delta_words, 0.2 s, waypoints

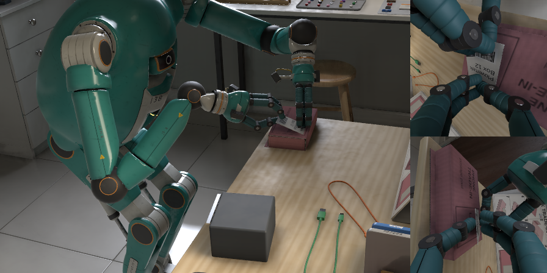R 138 655 1317, 92 37 11, 39 -91 -16, 6, tips 0 -12 145, 12 10 146, -12 10 146. L 204 668 1302, -7 84 -54, 10 55 83, 0, tips 0 4 145, 12 -3 146, -12 -3 146. Base. Camera 725, -4 47 88, 100 8 0

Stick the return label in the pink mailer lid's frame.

R left 10 down 2 away 2 ccw 1 close 1t500501500i500500500m500500500 L down 1 tipnear 1t500497498i500504498m500504499 B500500500
